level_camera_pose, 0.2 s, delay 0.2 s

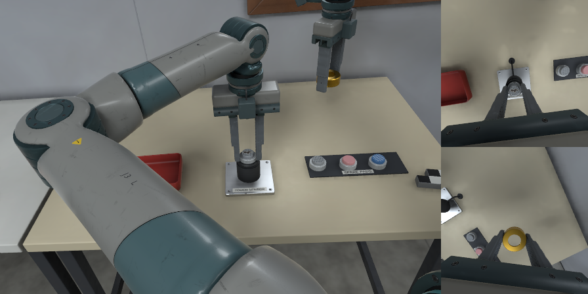R 240 434 793, 0 100 0, 63 0 77, 57. L 22 490 591, 0 100 0, 100 0 1, 36. Camera 563, -5 62 78, 100 8 0
R560609448500600500563500577057 L505623398500600500600500501036

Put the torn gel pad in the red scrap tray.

R560608448500600500563500577047 L497615398500600500600500501026
